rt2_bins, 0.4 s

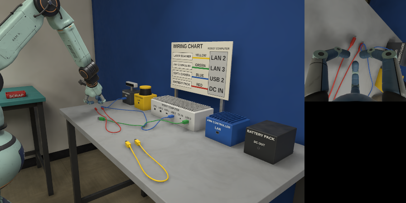R 493 257 63, 32 51 -80, 95 -15 28, 25, tips 0 -22 132, 17 10 132, -17 10 133. Base. Camera 18 -979 381, 56 79 -24, 82 -58 0

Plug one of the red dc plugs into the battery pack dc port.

0 128 128 126 124 126 134 219 128 129 129 129 129 129 126 128 129 128 128 128
